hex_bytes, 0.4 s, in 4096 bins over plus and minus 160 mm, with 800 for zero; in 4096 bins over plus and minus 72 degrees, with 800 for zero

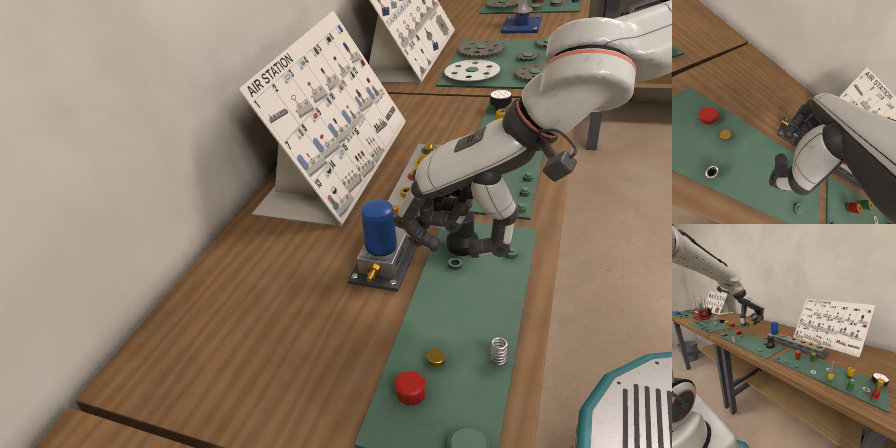R 99 496 594, -1 100 1, -93 -1 37, 20, tips 24 38 154, 24 96 157, 9 62 105, -14 57 94, -30 55 85. Base. Camera 598, -8 58 81, 99 13 0

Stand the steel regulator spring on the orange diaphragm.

B0255F948800800800DA7800800800800800800800800800800800800800800800800800800
